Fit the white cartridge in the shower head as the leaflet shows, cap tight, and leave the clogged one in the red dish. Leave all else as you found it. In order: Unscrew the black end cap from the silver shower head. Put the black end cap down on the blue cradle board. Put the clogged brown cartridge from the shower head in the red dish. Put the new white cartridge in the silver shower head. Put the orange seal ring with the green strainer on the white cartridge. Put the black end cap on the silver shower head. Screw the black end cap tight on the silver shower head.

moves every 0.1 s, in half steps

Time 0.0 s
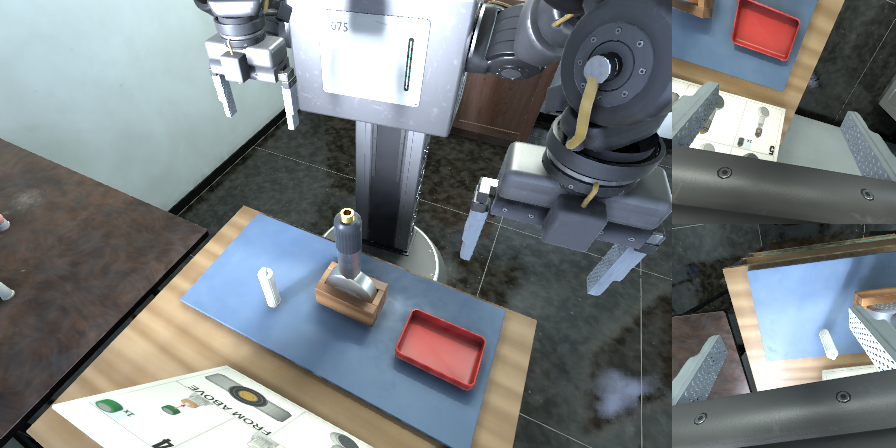C548 R464582387500600500593500463110e408512413 L545577305500600500593500463110e589508350

hold
R500494500 L500494500
R500480500e500482500 L500480500e500482500
R500462500e500464500 L500462500e500464500
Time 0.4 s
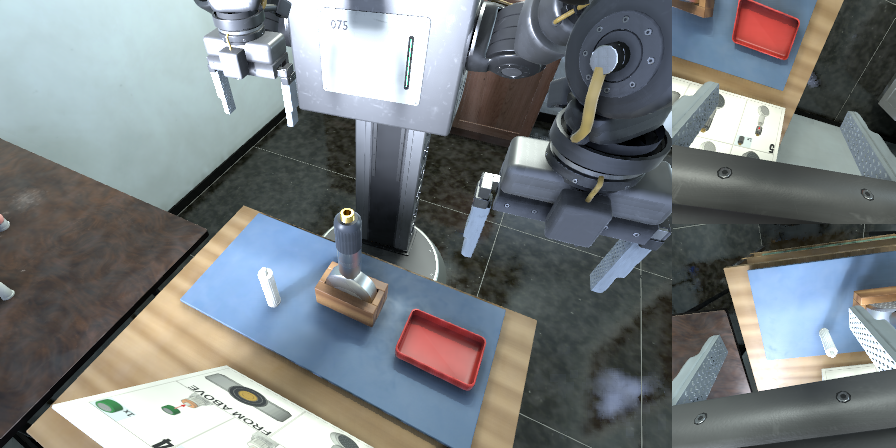C548 R464580387500600500593500463110e408511413 L545576305500600500593500463110e588507350

R500450502e500450502 L500450502e498452500
R500448502e501450504 L500448502e497452503
R500450500e500452502 L500450500e498452502
R500460500e499458496 L500460500e502458498
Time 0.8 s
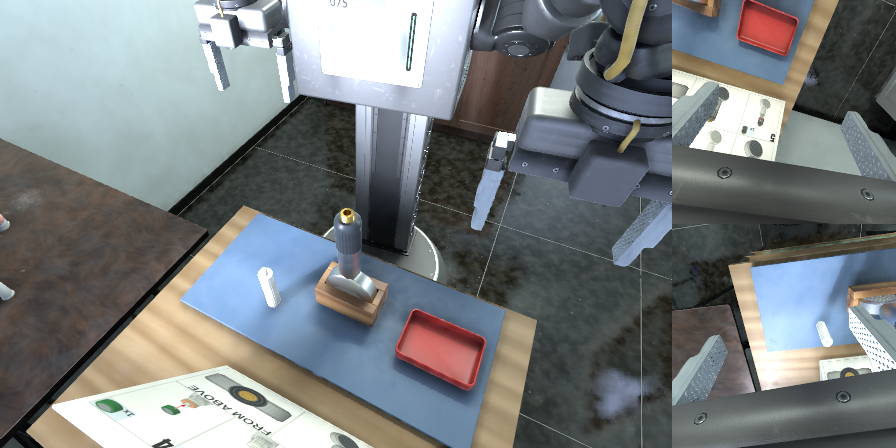C548 R464569387500600500593500463110e408501414 L545564305500600500593500463110e588497350

R500476500e499470494 L500476500e505468495
hold
L500500500
hold
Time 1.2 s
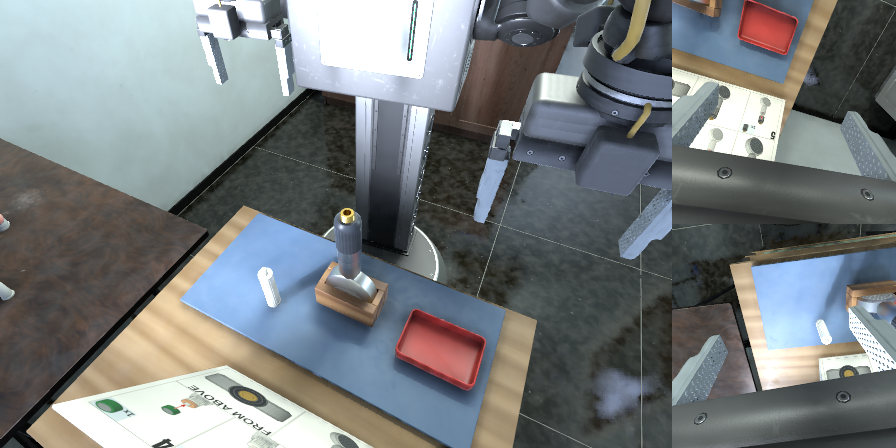C548 R464567387500600500593500463110e408497413 L545562305500600500593500463110e589493350

hold
hold
B500500499
B500500489
B500500472
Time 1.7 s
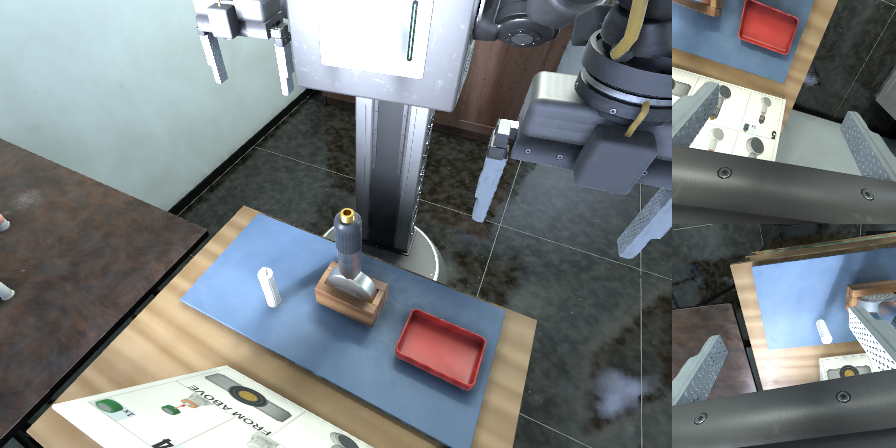C548 R464567387500600500593500463110e407497414 L545562305500600500593500463110e588493349

L496500501 B500500454
L492498502 B500500445
R493500504 L492498502 B500500445
R497500503 B500500456
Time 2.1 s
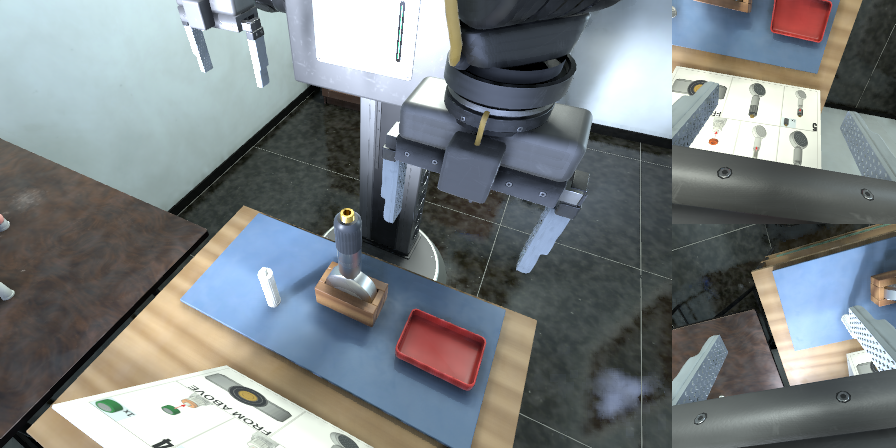C548 R453567397500600500586500449110e401497431 L520562304500600500586500449110e570493341

B500500474
R507498497 L508500499
L509500496
L505500498
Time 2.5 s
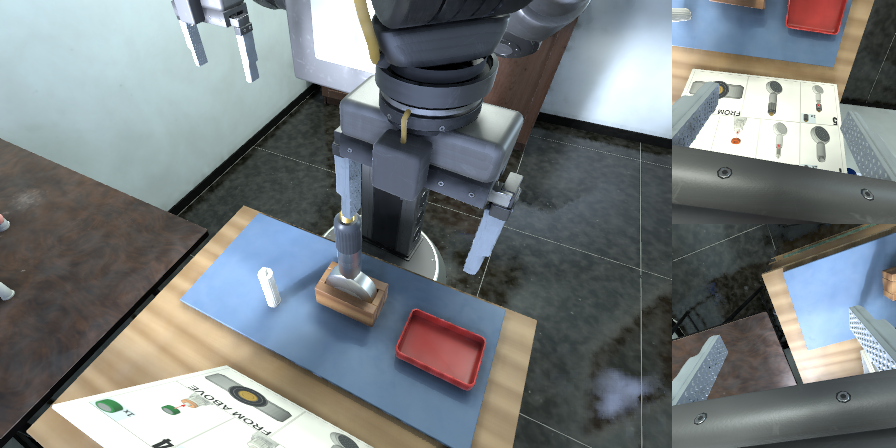C548 R450567400500600500584500445110e400497437 L514562304500600500584500445110e565493339

R500500500
hold
hold
hold
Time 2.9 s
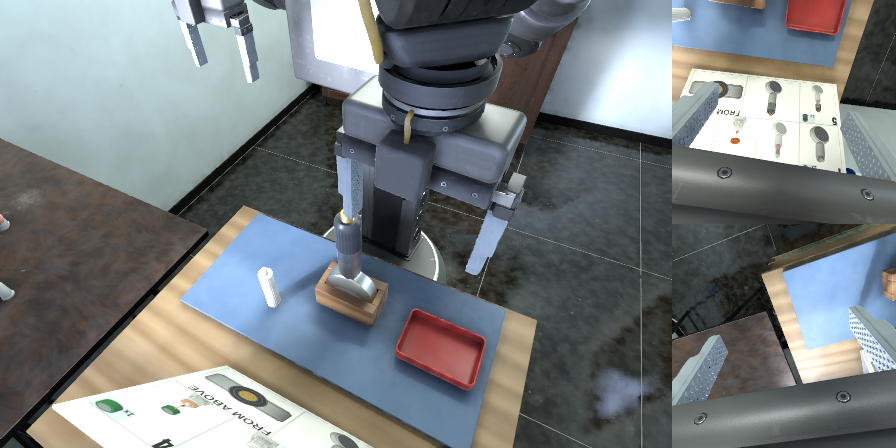C548 R450567400500600500584500445110e400497437 L514562304500600500584500445110e565493339

R502500499
hold
hold
L494504511500542500500e498478521
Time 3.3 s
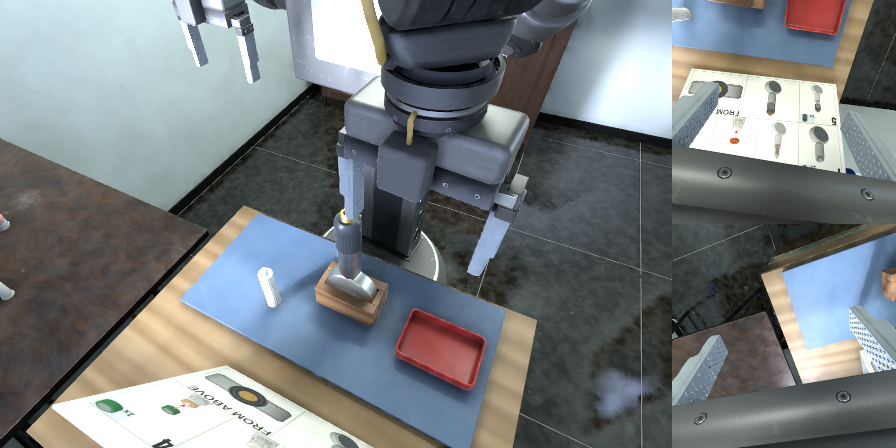C548 R450567400500600500584500445110e400497437 L514562304500600500584500445110e565493339

L491508519500586500500e500468529
L491508528500610500500e502472523
L491510528500614500500e505482515
L490512526500614500500e503488512
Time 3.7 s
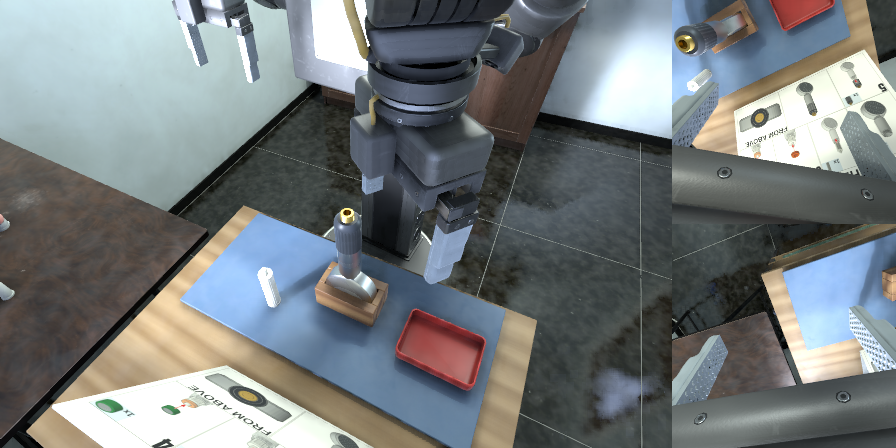C548 R450567400500600500584500445110e400497437 L512564309500600500530500405110e565488344

L489510525500614500500e504498505
L487508525500616500500e504500500
L487510525500616500500e503500501
L488508527500614500500e501502497
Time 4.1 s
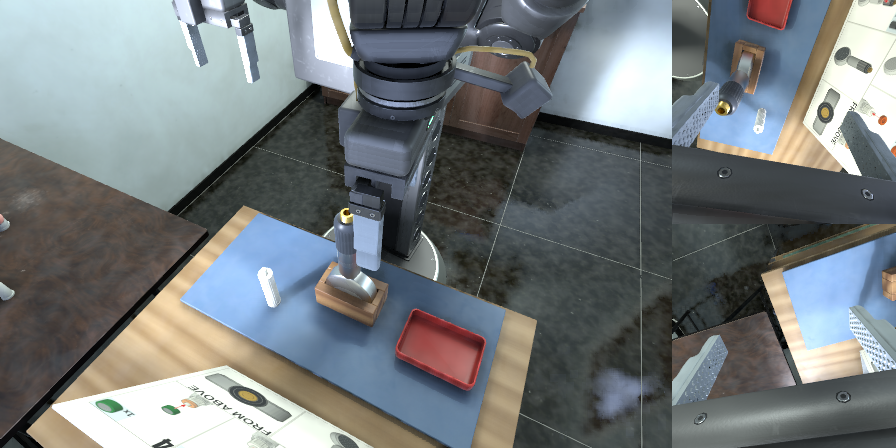C548 R450567400500600500584500445110e400497437 L510566314500600500451500413110e566487345

L488508527500614500500e502502499
L488508527500614500500e502504495
L489508529500614500500
L489504529502614499500
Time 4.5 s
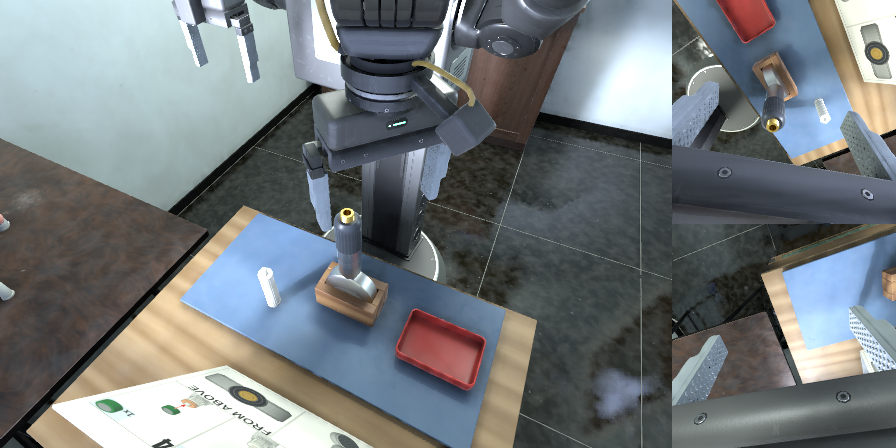C548 R450567400500600500584500445110e400497437 L507568320500600500403500475110e566488344

L488502527500614500500e497500499
L486502528500614500500e497502499
L486506528500616500500
L488504527500616500500e495498502
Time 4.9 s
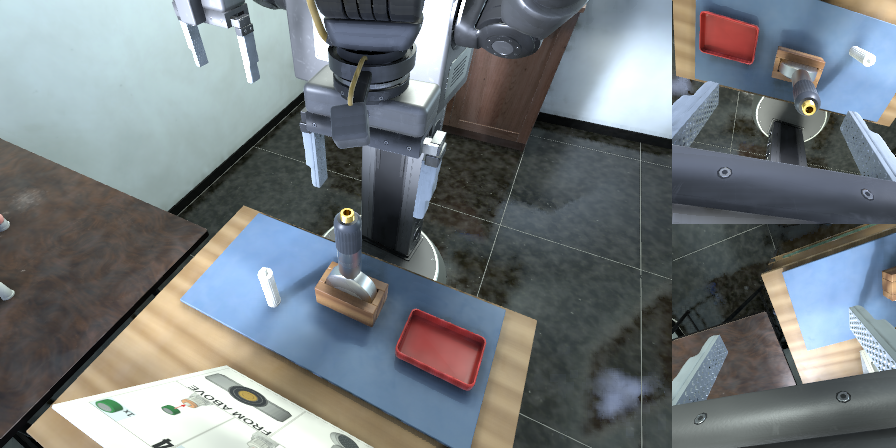C548 R450567400500600500584500445110e400497437 L505569326500600500415500553110e565487345

L489500529500614500500
L487500530502614499500
L487502530502614499500e493498503
L487504530502616499500e496502500
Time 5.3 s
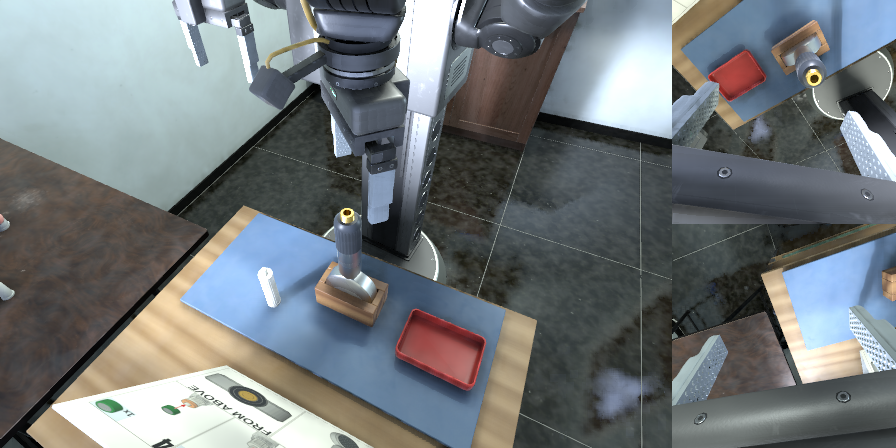C548 R450567400500600500584500445110e400497437 L503569332500600500480500598110e564486346

L489506529501616502500e495496504
L490508526500614500500
L492512526500614500500
L491516524500614500500
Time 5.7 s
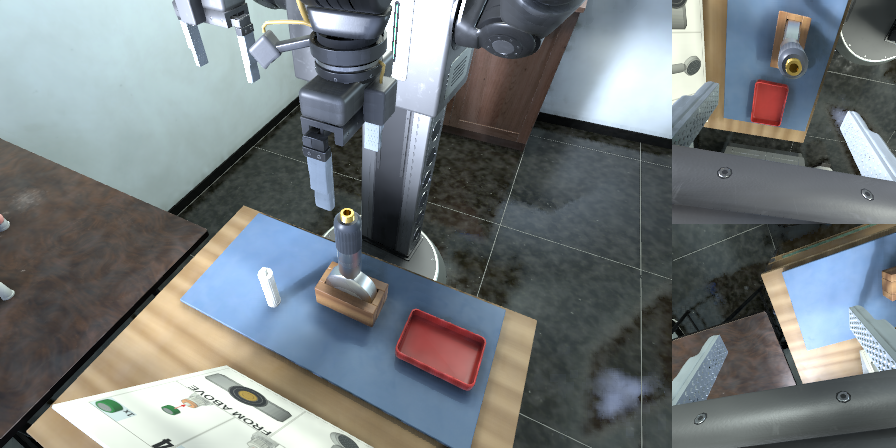C548 R450567400500600500584500445110e400497437 L501571337500600500558500582110e562485347

L491520519500614500500
L495524513500614500500e493512490
L498526510502610499500
L500526504502586499500
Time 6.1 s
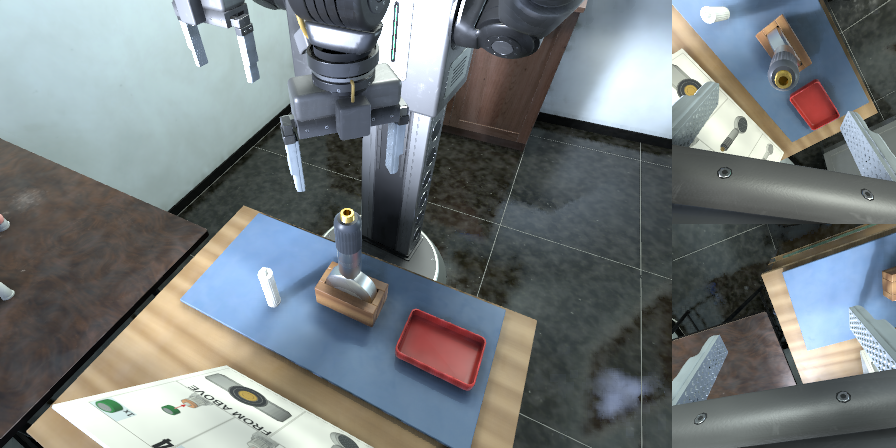C548 R450567400500600500584500445110e400497437 L499576340500600500599500516110e561486346

L499522503500556500500
L501514502500526500500
hold
L500500500
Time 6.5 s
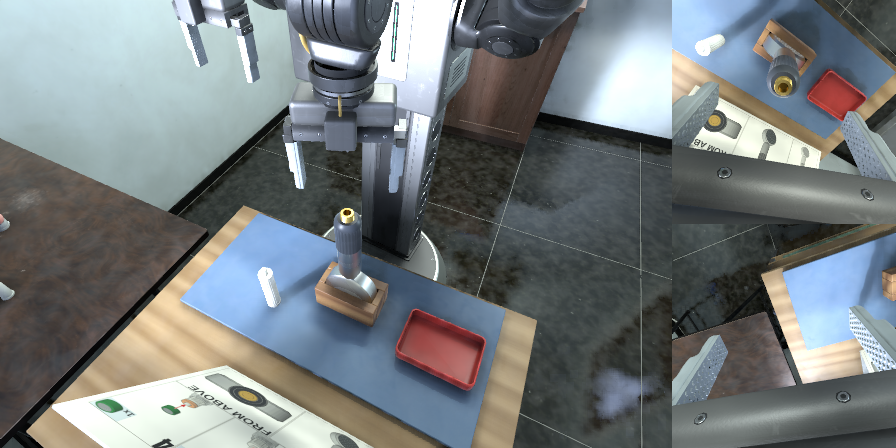C548 R450567400500600500584500445110e400497437 L499579341500600500599500490110e560487346

hold
hold
L500516500500500500460
L499538498500500500460
L500566496500500500460
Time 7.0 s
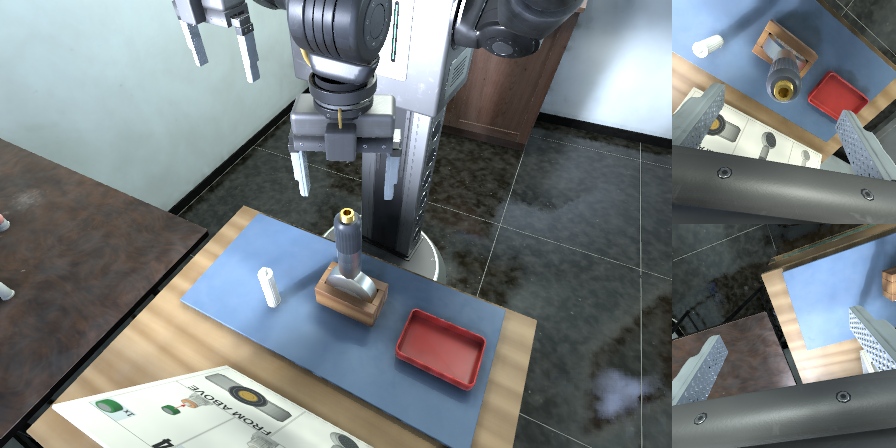C548 R450567400500600500584500445110e400497437 L499584340500600500599500490093e559489344

L499582494500500500462
L501584497e476542467
L500578500e477540473
L500562500
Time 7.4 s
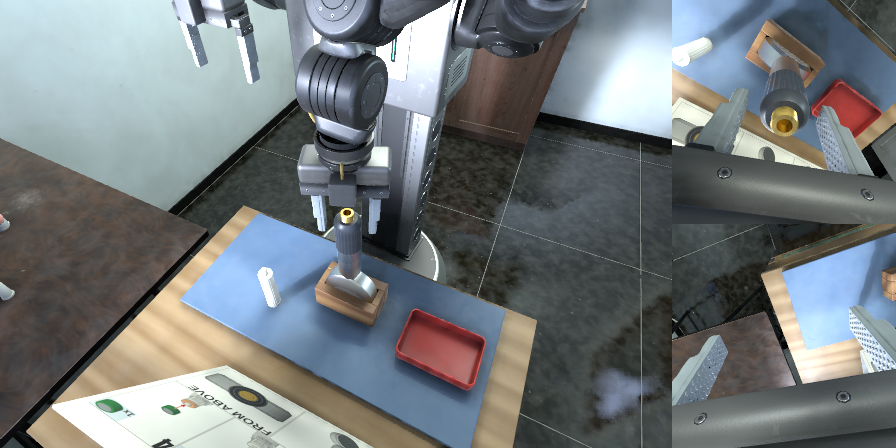C548 R450567400500600500584500445110e400497437 L499600340501600500599499490062e554497337

L500548500e491538475
L502532499e497534475
L502524499e502530479
L500514500
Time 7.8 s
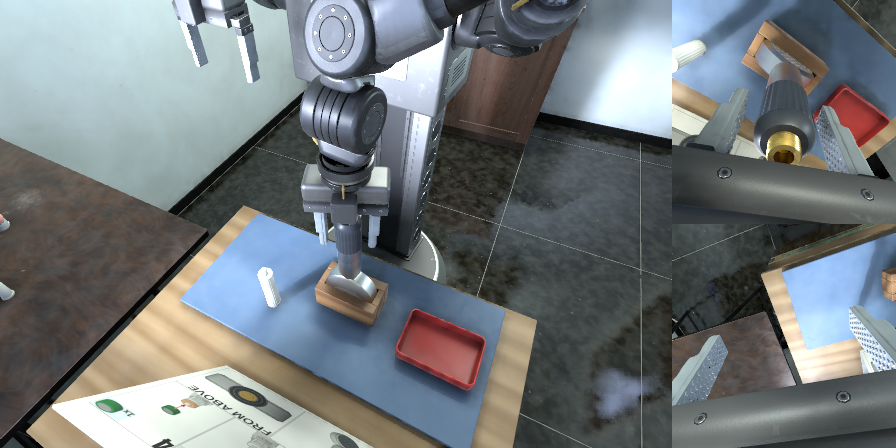C548 R450567400500600500584500445110e400497437 L499607339500600500599500490062e552504333

hold
hold
hold
hold
L502500499500500500460
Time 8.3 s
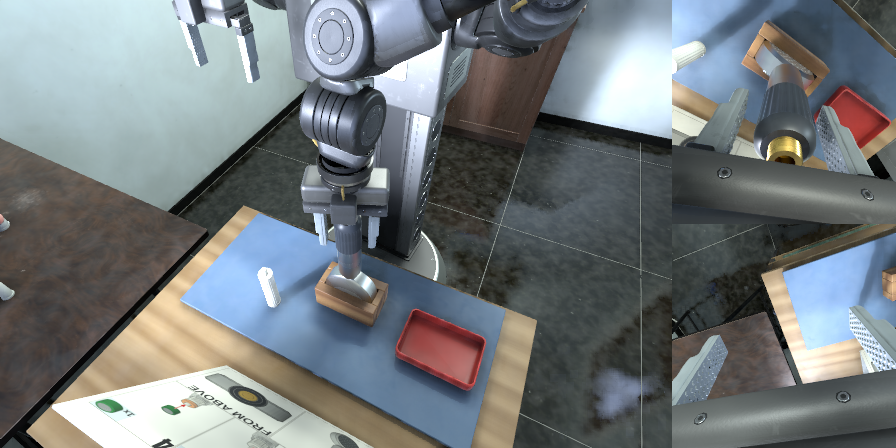C548 R450567400500600500584500445110e400497437 L499607340500600500599500490062e552505333

L500500500500500500460
L500498500500500500460
L500498500500500500460
L500500500500500500460
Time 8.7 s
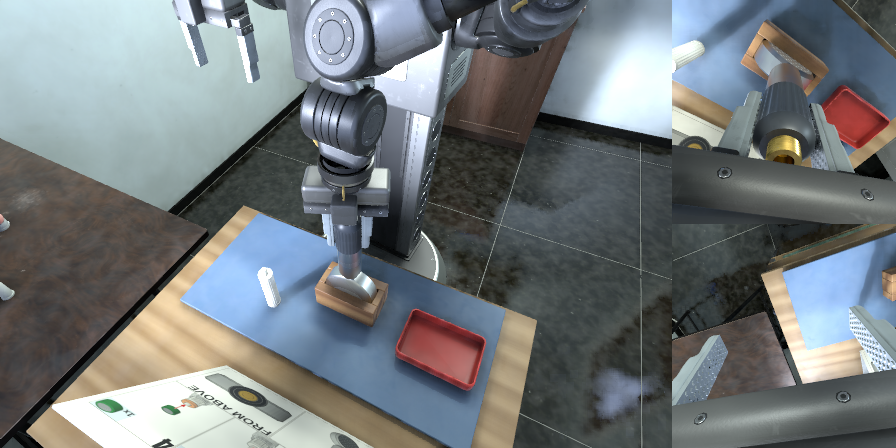C548 R450567400500600500584500445110e400497437 L500607340501600500599499490040e552505333

hold
L498500501501476502500
L498498501499434503500
L500498500499400503500
